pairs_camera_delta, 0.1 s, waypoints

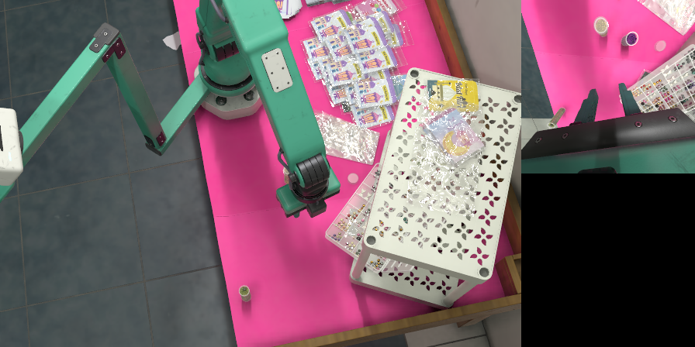R 91 65 1310, 3 33 94, 90 -42 12, 38. Camera 1786, -4 -35 -93

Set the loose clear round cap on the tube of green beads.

position x=+50 y=-66 z=+23 rotation rx=-9.2 ry=+0.7 rz=-13.8 grip=+2
